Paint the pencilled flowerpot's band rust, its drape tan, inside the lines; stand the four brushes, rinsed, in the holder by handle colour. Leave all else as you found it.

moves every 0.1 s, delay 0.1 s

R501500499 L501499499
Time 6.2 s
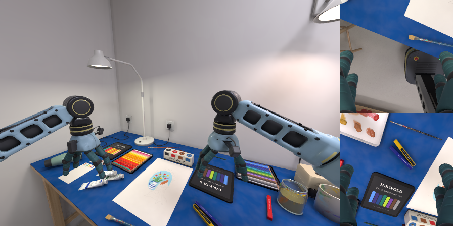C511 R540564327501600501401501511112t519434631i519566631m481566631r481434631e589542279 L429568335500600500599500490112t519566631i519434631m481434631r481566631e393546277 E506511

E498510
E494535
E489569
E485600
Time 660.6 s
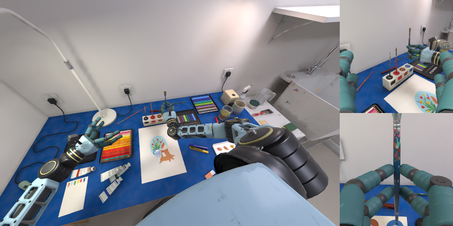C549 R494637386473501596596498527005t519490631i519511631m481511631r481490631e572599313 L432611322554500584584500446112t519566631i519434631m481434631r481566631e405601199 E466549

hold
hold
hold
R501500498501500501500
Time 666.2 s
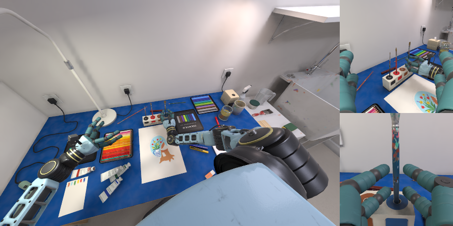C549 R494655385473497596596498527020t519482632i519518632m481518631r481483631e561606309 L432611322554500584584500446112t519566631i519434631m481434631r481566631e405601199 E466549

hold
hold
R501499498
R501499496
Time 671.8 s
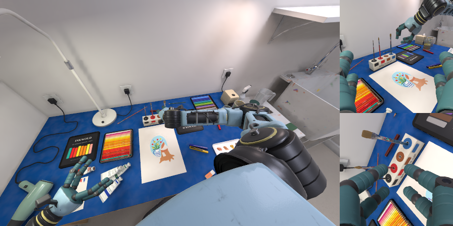C549 R493628357480574565545566439021t519481632i519518632m481518631r481482631e579584322 L435615277554500584584500446112t519566631i519434631m481434631r481566631e420595158 E466549

R492498502474556533500e479486518
R492494501474560532500e479483519
R491489499475563530500e479480518
R491484498476566527500e478478518
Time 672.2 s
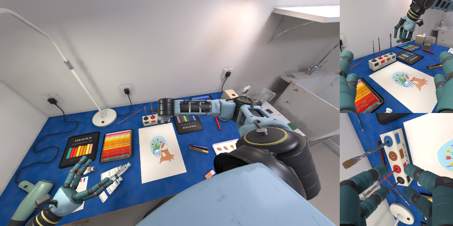C549 R491628357488586550473546415021t519481632i519518632m481518631r481482631e573579327 L435615277554500584584500446112t519566631i519434631m481434631r481566631e420595158 E466549

R491480497477567524500e479475516
R492476496479567520500e480474515
R492472495480566517500e481473513
R493470494482564514500e483473512
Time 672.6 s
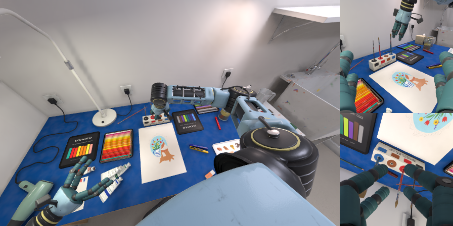C549 R488621356496595532411511455021t519481632i519518632m481518631r481482631e566571332 L435615277554500584584499446112t519566631i519434631m481434631r481566631e420595158 E466549

R493468493484561511500e485473510
R494468492486557508500e487474508
R494468492487552506500e488475506
R495470492489546504500e489477505
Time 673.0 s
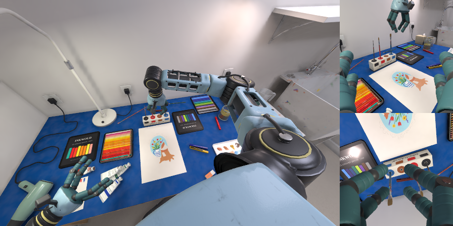C549 R486611353500599515403497523021t519481632i519518632m481518631r481482631e561562335 L435615277554500584584499446112t519566631i519434631m481434631r481566631e420595157 E466549

R496473493490540503500e493480503
R498477494492533502500
R499482495494525501500e497487501
R499488497496517500500
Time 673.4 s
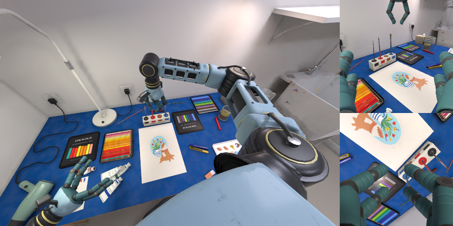C549 R484602351501600503423499564021t519481632i519518632m481518631r481482631e559556336 L435616277554500584584499446112t519566631i519434631m481434631r481566631e420595158 E466549

R499493498498509500500
hold
hold
R501499499
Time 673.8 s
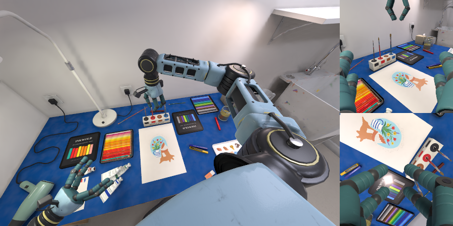C549 R482601351501600500433501574021t519481632i519518632m481518631r481482631e557556335 L432617279556500583583499444112t519566631i519434631m481434631r481566631e414596160 E466549

hold
hold
hold
hold
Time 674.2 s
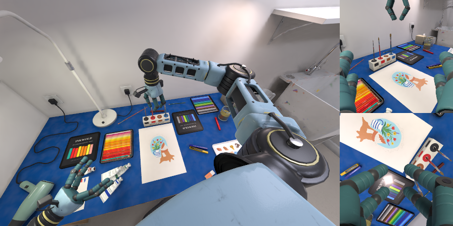C549 R482601351501600500433501574021t519481632i519518632m481518631r481482631e557556335 L432617279556500583583500444112t519566631i519434631m481434631r481566631e414596160 E466549

B506503500
B516507500
B528512500
B538517500
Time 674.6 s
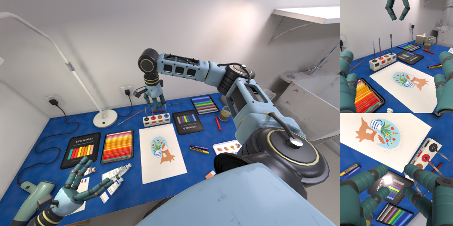C549 R480601352501600501433500574021t519481632i519518632m481518631r481482631e551556339 L429616281556500583583500444112t519566631i519434631m481434631r481566631e409596164 E466549

B546521500
B552523500
B555525501
B556525501
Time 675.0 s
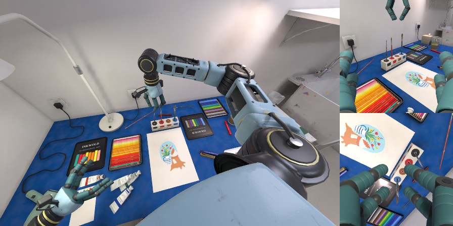C549 R477604354501600500433501574021t519481632i519518632m481518631r481482631e548558340 L426619282556500583583499444112t519566631i519434631m481434631r481566631e406598165 E466549

B553524500
B549522500
B542519500
B532514500
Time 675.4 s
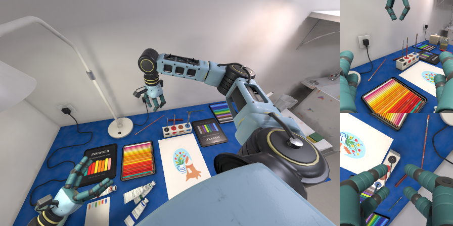C549 R478601352501600500432501574021t519481632i519518632m481518631r481482631e551555338 L428616280555500583583499445112t519566631i519434631m481434631r481566631e409595162 E466549

B521509500
B510504500
hold
hold
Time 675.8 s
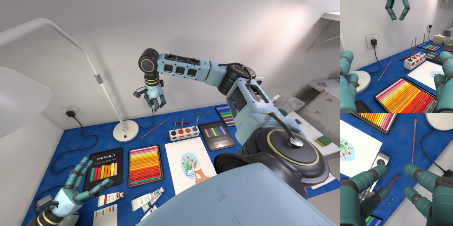C549 R485599349502600500433501574021t519481632i519518632m481518631r481482631e560554333 L434615278556500583583499444112t519566631i519434631m481434631r481566631e416593159 E466549

hold
hold
hold
hold
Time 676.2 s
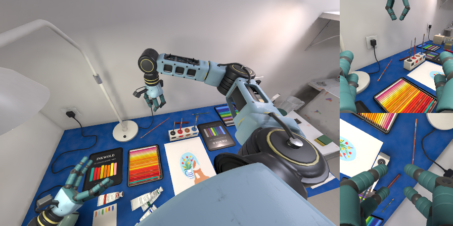C549 R483601351501600500433501574021t519481632i519518632m481518631r481482631e557555335 L432616279556500583583500444112t519566631i519434631m481434631r481566631e414595160 E466549

hold
hold
Rt500499500i500502500m500502501r500498501
Rt500488503i500512503m500512503r500488503
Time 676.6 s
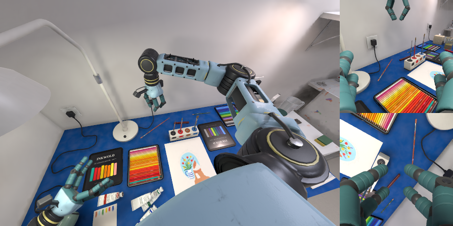C549 R483600350501600500433501574021t519481632i519518632m481518631r481482631e558555335 L433616279556500583583500444112t519566631i519434631m481434631r481566631e415595160 E466549

Rt500471504i500529504m500529504r500471504
Rt500460500i500540500m500541500r500463501
Rt500468497i500537497m500537497r500463497
Rt500479496
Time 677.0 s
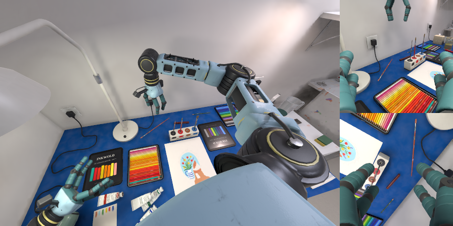C549 R483601350501600500433501574085t519448635i519549635m481549635r481453635e558555335 L433616279556500583583499444112t519566631i519434631m481434631r481566631e415595160 E466549

Rt500491497i500512497
hold
hold
R501502499 L500501499
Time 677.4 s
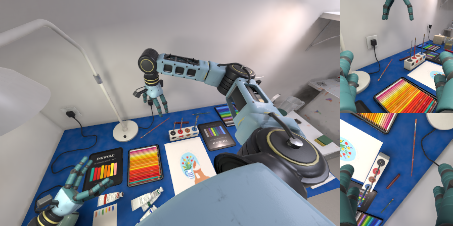C549 R483601350501600500433501574112t519434631i519565632m481565632r481435631e558555335 L433616279556500583583499444112t519566631i519434631m481434631r481566631e415595160 E466549

R501507499e499508500 L501507499e500508501
R501516499e499517500 L501516499e500517501
R500525499e499525500 L501526500e500526501
R500531500e499529500 L500532500e501530502
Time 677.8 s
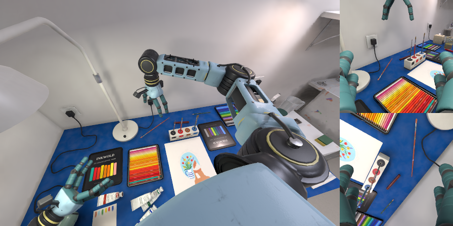C549 R481603350501600500433501574112t519434631i519566631m481565631r481434631e556558335 L431618279556500583583500444112t519566631i519434631m481434631r481566631e413598160 E466549

R500531500e499529500 L500531500e501530502
R501529499e500528500 L501529499e501528501
R501523499e499525500 L501523499e499525500
R501515499e499520500 L501515499e497519499
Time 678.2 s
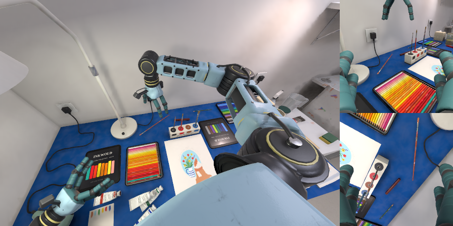C549 R482605350501600500433501574112t519434631i519566631m481565631r481434631e557560334 L432621278556500583583500444112t519566631i519434631m481434631r481566631e416600160 E466549

hold
hold
hold
hold
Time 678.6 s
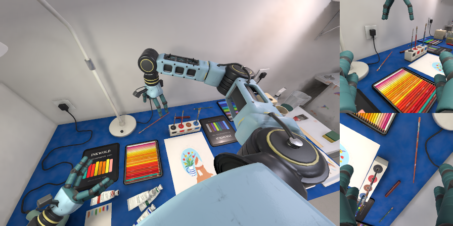C549 R480600350501600500432501574112t519434631i519566631m481565631r481434631e555555335 L430615279555500583583499445112t519566631i519434631m481434631r481566631e413594160 E466549

R500504502t500509500i500492500m500492500r500508500 L501500499
R498508505t500513500i500488500m500489500r500512500
R495514509500501500500t500512500m500489500r500511500
R492519514t500512500i500490499m500490499r500511499
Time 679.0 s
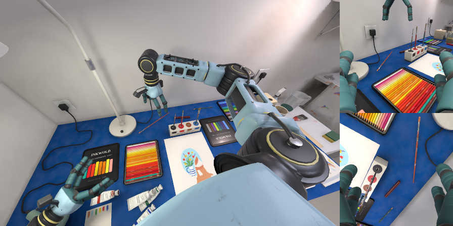C549 R480602352501600500433501574097t519444631i519557632m481557632r481443632e554556335 L430616279555500583583500445112t519566631i519434631m481434631r481566631e413595160 E466549

R491525520t500512496i500490499m500490499r500511499
R490531524t500512491i500489497m500490497r500511496
R491535524t500516483i500488490m500489490r500512488
R491537521t500515485i500485485m500485485r500517483
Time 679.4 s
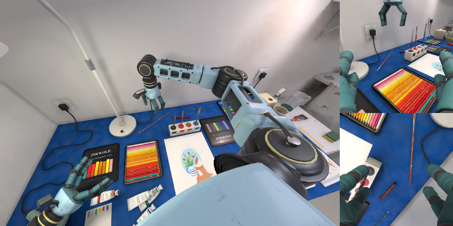C549 R477610358502600499433502574069t519460625i519545630m481545630r481456629e548559335 L430616279555500583583499445112t519566631i519434631m481434631r481566631e413595160 E466549

R492537517t500511488i500485483m500484483r500515484
R493537513t500509493i500488487m500488487r500511488
R495539510t500508496i500491491m500491491r500509492
R496541508t500510498i500491495m500492495r500508496
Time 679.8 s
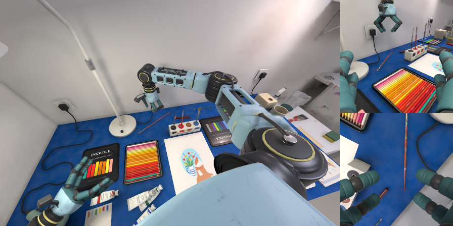C549 R474623364502600499433502574037t519476610i519528613m481528613r481473612e543564335 L430616278555500583583499445112t519566631i519434631m481434631r481566631e413594160 E466549

R497542507t500506499i500491497m500491497r500510498e488514497
R497542506t500501499i500496499m500496499r500501499
R498543506t500503499i500498498m500498498r500503498
R498543506t500502501i500496500m500495500r500503500
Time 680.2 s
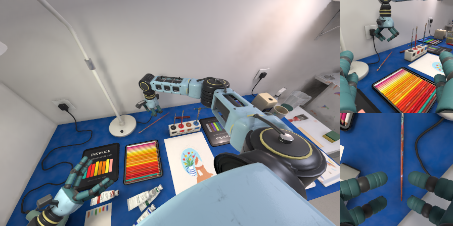C549 R472637367502600500433502574022t519482608i519520609m481521609r481480609e539569333 L430615278555500583583499445112t519566631i519434631m481434631r481566631e413594159 E466549

R499542505t500501500i500498499m500497499r500503499
R500540505t500501500i500497499m500497499r500504499
R501534503i500499500m500499500r500501500
R501527501t500502499i500498499m500498499r500502499
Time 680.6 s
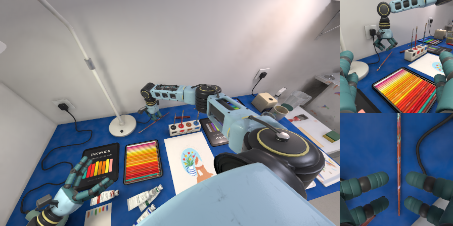C549 R472650369502600500433502574017t519484609i519518608m481517608r481483608e534574331 L430615278555500583583499445112t519566631i519434631m481434631r481566631e413594159 E466549

R502518499t500501500i500500501m500499500r500500501
R502511499t500499501i500499501m500499501
R502506499r500500501
hold
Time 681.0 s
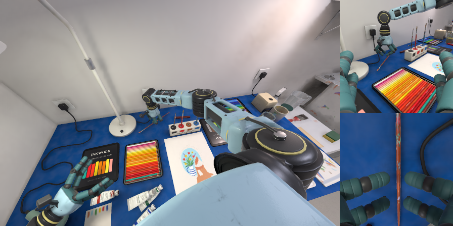C549 R472657369502600500433501574016t519485609i519517609m481516609r481484609e533577330 L431615278555500583583499445112t519566631i519434631m481434631r481566631e413594159 E466549

hold
hold
R500502500
R499505501
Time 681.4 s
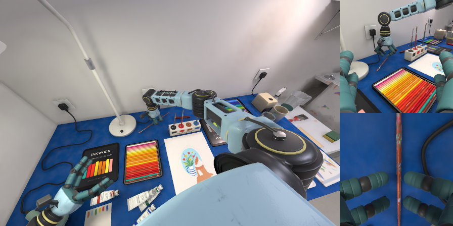C549 R472657369501600500433501574016t519484609i519516609m481516609r481484609e533577330 L430615278555500583583499445112t519566631i519434631m481434631r481566631e413594160 E466549

R498507501
R498509501
R499509501
R499510500
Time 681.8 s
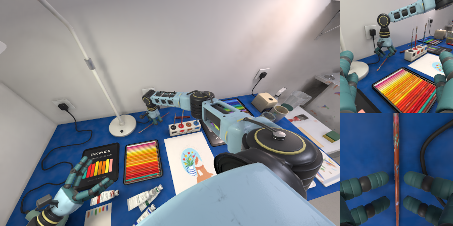C549 R471660370501600500433501574016t519484609i519516609m481516609r481484609e530578328 L430615278555500583583499445112t519566631i519434631m481434631r481566631e413594160 E466549

R500509499
R501508499
R502506499
R502504499
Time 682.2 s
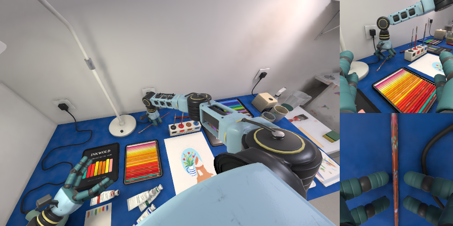C549 R471663370501600500433501574016t519484609i519516609m481516609r481484609e528580327 L430615278555500583583499445112t519566631i519434631m481434631r481566631e413594160 E466549

hold
R501501499
hold
hold
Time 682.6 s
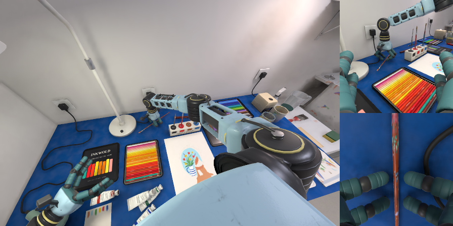C549 R471664370501600500433501574016t519484609i519516609m481516609r481484609e528580327 L430615278555500583583499445112t519566631i519434631m481434631r481566631e413594160 E466549

hold
hold
hold
R502499500
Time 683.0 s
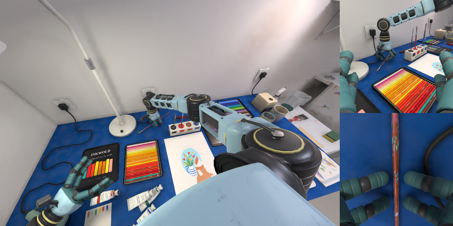C549 R471664370501600500433501574016t519484609i519516609m481516609r481484609e528580327 L430615278555500583583499445112t519566631i519434631m481434631r481566631e413594160 E466549

hold
hold
hold
hold
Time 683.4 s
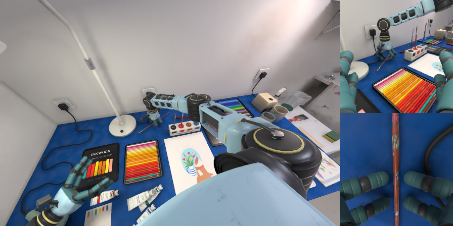C549 R472664370501600500433501574016t519484609i519516609m481516609r481484609e528580327 L430615278555500583583499445112t519566631i519434631m481434631r481566631e413594160 E466549

R501500499
hold
R501501499
hold
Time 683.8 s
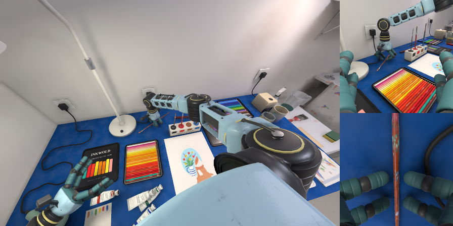C549 R472664370501600500433501574016t519484609i519516609m481516609r481484609e528580327 L430615278555500583583499445112t519566631i519434631m481434631r481566631e413594160 E466549

R501501499
hold
R501501499
R501501500
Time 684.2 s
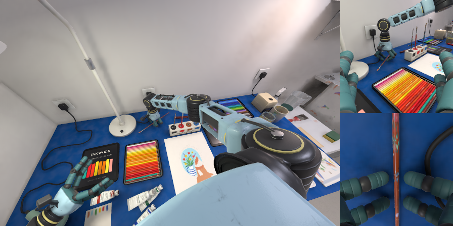C549 R472665370501600500433501574016t519484609i519516609m481516609r481484609e528580327 L430615278555500583583499445112t519566631i519434631m481434631r481566631e413594160 E466549

hold
R501501500t500505500i500495500m500495500r500505500
hold
Rt500505500i500495500m500495500r500505500
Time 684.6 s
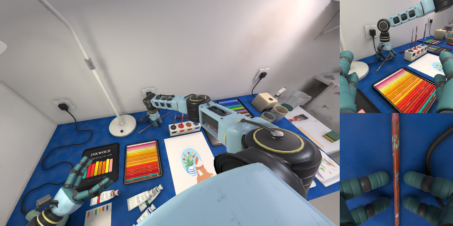C549 R472665370501600500433501574012t519487609i519514609m481514609r481486609e527581327 L430615278555500583583500445112t519566631i519434631m481434631r481566631e413594160 E466549

Rt500505500i500495500m500495500r500505500
Rt500505500i500495500m500495500r500505500
Rt500505500i500495500m500495500r500505500
Rt500500501i500500501m500500501r500501500
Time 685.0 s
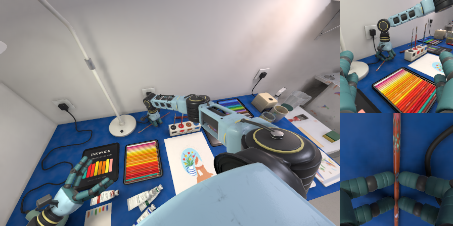C549 R472665370501600500433501574000t519492609i519509609m481508609r481491609e527581327 L430615279555500583583500445112t519566631i519434631m481434631r481566631e413594160 E466549

Rt500501499i500498498m500498498r500502498
Rt500502498i500496497m500497497r500503497
Ri500496497
R500500499
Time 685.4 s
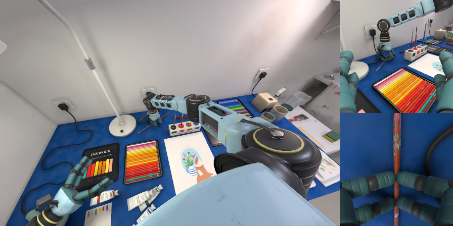C549 R472665370501600500433501574000t519493609i519508609m481508608r481492608e527581327 L430615279555500583583499445112t519566631i519434631m481434631r481566631e413594160 E466549

Ri500497498
hold
hold
hold
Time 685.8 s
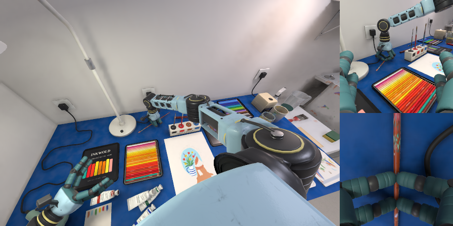C549 R471665370501600500433501574000t519493608i519508608m481507607r481493608e527581327 L430615279555500583583500445112t519566631i519434631m481434631r481566631e413594160 E466549

hold
R501500499
hold
hold
